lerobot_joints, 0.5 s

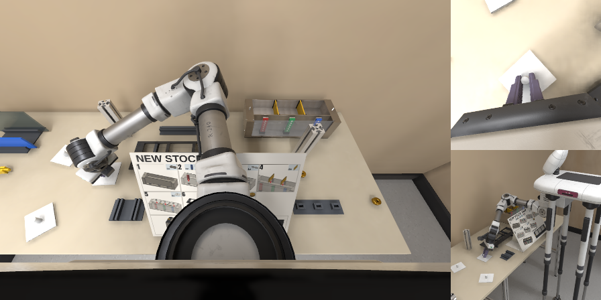R joints -2 96 -108 115 -116 58 63, 522 452 23, 19 38 -91, 89 -45 0, 15. Torso joints 686. Base. Head 0 57. Camera 240 0 614, 54 0 -84, 0 -100 0
{"j1.pos": -2.1, "j2.pos": 95.7, "j3.pos": -107.8, "j4.pos": 114.7, "j5.pos": -115.9, "j6.pos": 58.1, "j7.pos": 63.4, "grip.pos": 13, "t1.pos": 685.9, "forward.pos": 0.0, "left.pos": 0.0, "turn_left.pos": 0.0, "pan.pos": 0.0, "tilt.pos": 57.3}

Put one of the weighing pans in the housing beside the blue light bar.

{"j1.pos": -1.2, "j2.pos": 98.0, "j3.pos": -104.9, "j4.pos": 115.7, "j5.pos": -112.2, "j6.pos": 59.5, "j7.pos": 62.1, "grip.pos": 0, "t1.pos": 685.9, "forward.pos": 0.0, "left.pos": 0.0, "turn_left.pos": 0.0, "pan.pos": 0.1, "tilt.pos": 57.3}
